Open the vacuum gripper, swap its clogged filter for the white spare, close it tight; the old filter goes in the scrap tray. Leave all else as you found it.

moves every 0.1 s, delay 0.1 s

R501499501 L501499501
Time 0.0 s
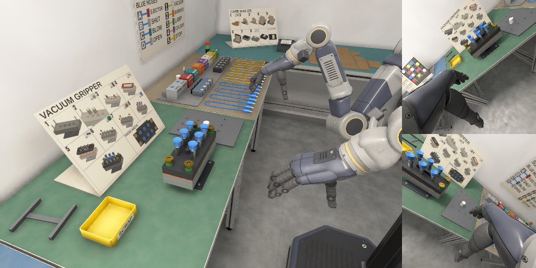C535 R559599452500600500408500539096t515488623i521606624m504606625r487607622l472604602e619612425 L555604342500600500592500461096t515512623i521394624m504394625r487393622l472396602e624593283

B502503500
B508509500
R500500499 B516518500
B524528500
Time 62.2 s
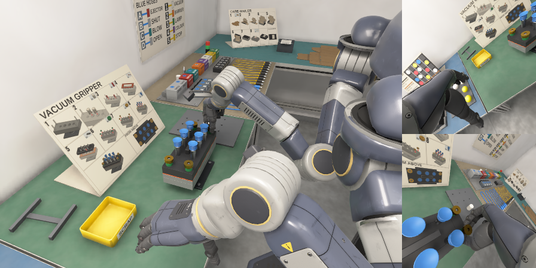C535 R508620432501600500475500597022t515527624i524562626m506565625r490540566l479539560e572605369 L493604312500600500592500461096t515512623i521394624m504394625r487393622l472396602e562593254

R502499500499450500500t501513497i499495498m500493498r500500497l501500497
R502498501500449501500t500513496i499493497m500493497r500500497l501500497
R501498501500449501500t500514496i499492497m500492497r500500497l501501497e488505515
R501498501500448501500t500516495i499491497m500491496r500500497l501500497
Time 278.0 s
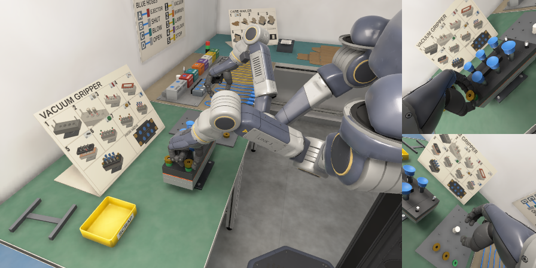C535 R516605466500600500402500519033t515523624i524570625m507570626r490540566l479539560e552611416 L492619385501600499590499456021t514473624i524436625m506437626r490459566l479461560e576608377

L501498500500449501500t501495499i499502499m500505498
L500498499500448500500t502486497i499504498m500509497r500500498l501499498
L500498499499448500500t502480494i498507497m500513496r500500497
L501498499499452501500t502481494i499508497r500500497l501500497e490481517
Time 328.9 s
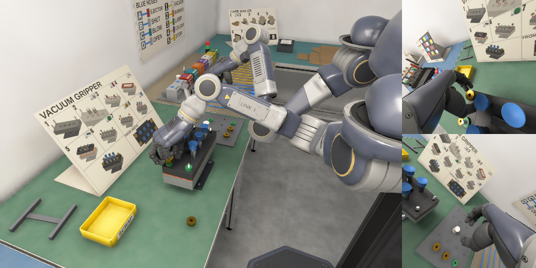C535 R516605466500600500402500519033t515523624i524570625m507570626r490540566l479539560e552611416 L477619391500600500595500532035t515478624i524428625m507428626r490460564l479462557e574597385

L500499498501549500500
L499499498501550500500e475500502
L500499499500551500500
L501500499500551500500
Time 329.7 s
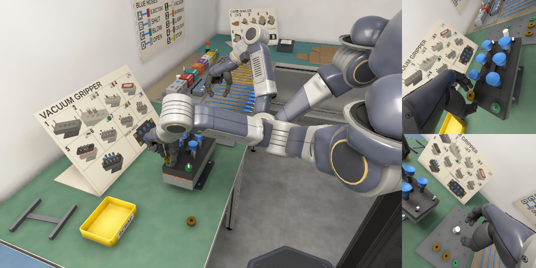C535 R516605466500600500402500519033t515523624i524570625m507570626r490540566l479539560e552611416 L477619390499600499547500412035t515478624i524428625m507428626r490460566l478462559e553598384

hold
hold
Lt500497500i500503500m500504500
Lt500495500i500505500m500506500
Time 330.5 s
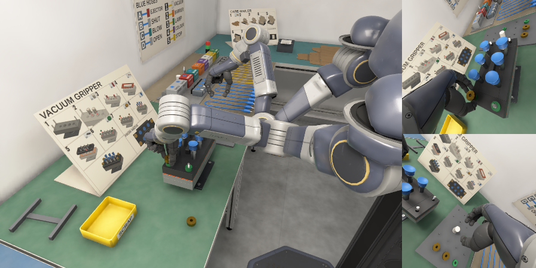C535 R516605466500600500402500519033t515523624i524570625m507570626r490540566l479539560e552611416 L477619390500600500545500411024t515473624i524434625m507435625r490460566l478462559e552598384

L501500499500498500500t500501500i500505500m500499500
L501500499499480500500t500499500i499501500m500502500
L501500499499460500500t501492498i499503499m500506499r500500499l501499499e537503503
L501499499500451500500t501485496i498506497m500508497r500500497l501499497
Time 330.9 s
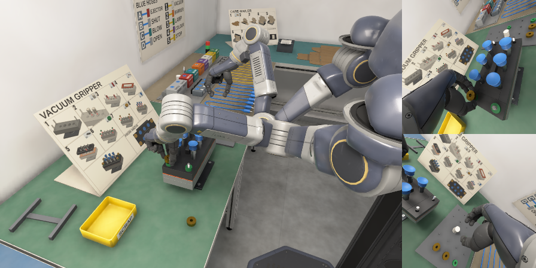C535 R516605466500600500402500519033t515523624i524570625m507570626r490540566l479539560e552611416 L477619390500600500556500417022t515473624i524437626m506435626r490460566l478462559e556599384

L501499499500449500500t501485496i499508498m500508497
L501500499499449501500t502484495i499509497m499509496r500500497l500500497e532497500
L501499499499449501500t503483495m499510496r500500497
L501499499500449500500t503482495i498510497l500500498
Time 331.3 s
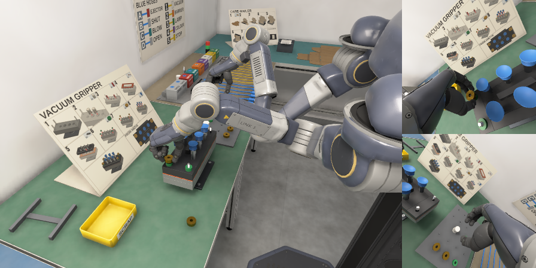C535 R517605466500600500402500519033t515523624i524570625m507570626r490540566l479539560e552611416 L477619390501600500599499489018t515470624i525438625m506436625r490460562l479461556e575598385

L501499499500451500500m500510496r500500497l501499498
L501499499499468501500l501499498
L500499499499488501500r500499497l500499498
Lt502485495i498508497m500509496l500500498
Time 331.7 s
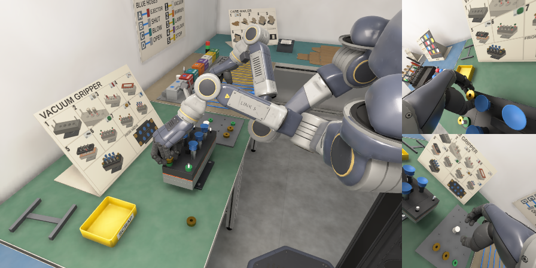C535 R516605466500600500402500519033t515523624i524570625m507570626r490540566l479539560e552611416 L477619390500600500590500544017t515470624i525438625m506437625r490460559l479460553e574596386

Lt501488496i498506497m500507497r500499498l500499498
Lt501490497i498505498m500505498l500499499
Lt500496499i500502500m500502499r500500501l500500501
Lt501500500i501500500m500499500
Lt500502500i500498500m500498500
L501499499t500503500i500497500m500497500
Lt500504500i500496500m500496500
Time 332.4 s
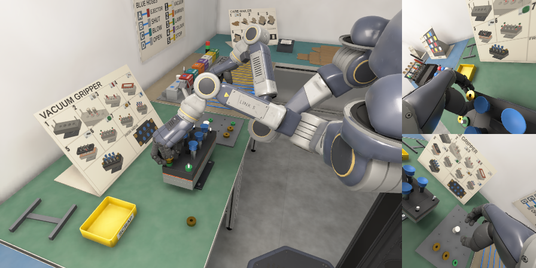C535 R517605466500600500402499519033t515523624i524570625m507570626r490540566l479539560e552611416 L477619390500600499589501545021t515472624i525436625m506435626r490459558l479459552e573596387

Lt500506500i500492500m500494500r500500502l500500502
Lt500504500i499494500r500502503l500500503
Lr500502503l500501503
Lr500501503
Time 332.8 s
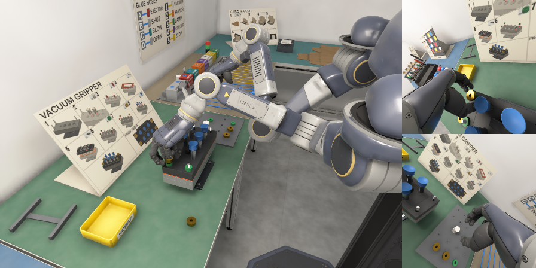C535 R516605466500600500402500519033t515523624i524570625m507570626r490540566l479539560e552611416 L477619390500600499589501545034t515478624i524429625m506429626r490460560l478459554e573595387

L501500499500502500500l500500502
L501500499500519499500r500500502l500500502
L501500499500538499500r500500502e506503497
L501499498501547500500r500499503l501501503
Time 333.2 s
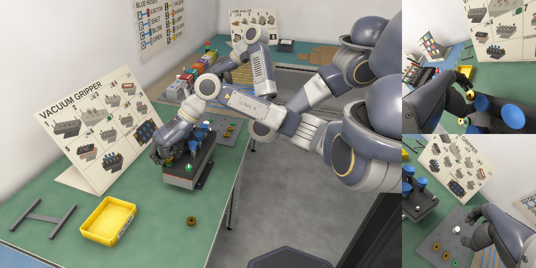C535 R516605466500600500402500519033t515523624i524570625m507570626r490540566l479539560e552611416 L477619391501600499594500534035t515478624i524428625m506428626r490461563l478460557e574596386

L500499498501548500500
L500499498500549500500
L500500499500551500500
L500500499501551500500e458498501
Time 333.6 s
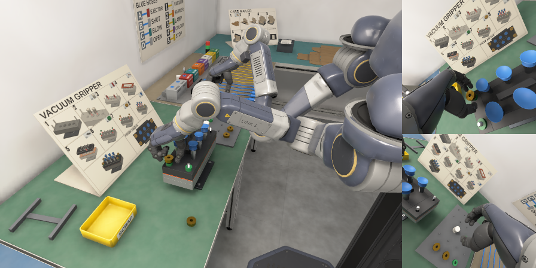C535 R517605466500600500402499519033t515523624i524570625m507570626r490540566l479539560e552611416 L477619390501600499593499463035t515478624i524428625m506428626r490460566l479461560e570597386

L500499499501551500500
L501498498501536500500
L501499498501515500500
hold
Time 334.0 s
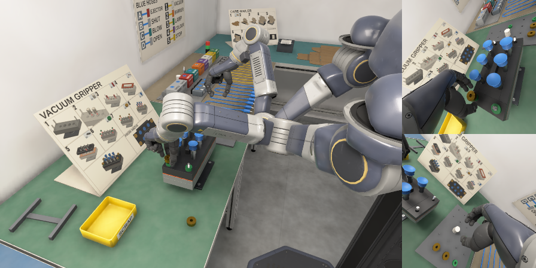C535 R516605466500600500402500519033t515523624i524570625m507570626r490540566l479539560e552611416 L477619390499600499548500412035t515478624i524428625m506428626r490460566l479461560e553597385

hold
Lt500499500i500502500m500502500
Lt500495500i500505500m500505500
Li500505500m500505500
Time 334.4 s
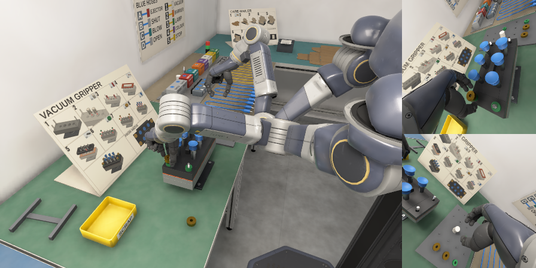C535 R517605466500600500402499519033t515523624i524570625m507570626r490540566l479539560e552611416 L477619390500600500545500411034t515478624i524429625m506429626r490460566l479461560e552597385

Lt500496500i500505500m500506500
Lt500496500i500505500m500506500
Li500505500m500506500
Lt500501500i500505500m500501500
